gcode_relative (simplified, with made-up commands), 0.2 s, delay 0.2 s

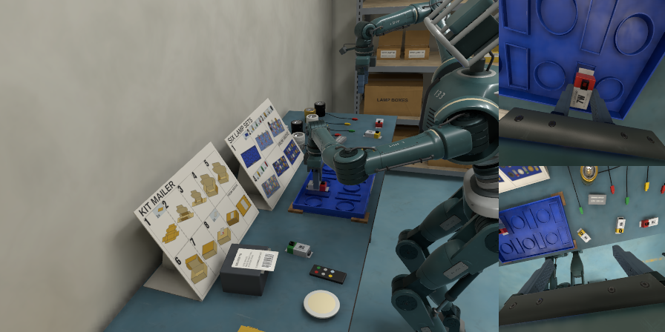R 384 -259 1102, 0 0 -100, 0 -100 0, 110. L 484 101 852, 0 0 -100, -2 100 0, 32. Base. Camera 178 1319 1605, 37 -80 -47, -92 -37 -10

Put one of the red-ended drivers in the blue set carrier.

T2 G91 G1 X0.0 Y-0.1 Z-1.1 A0.0 B0.0 C0.0 S26.3
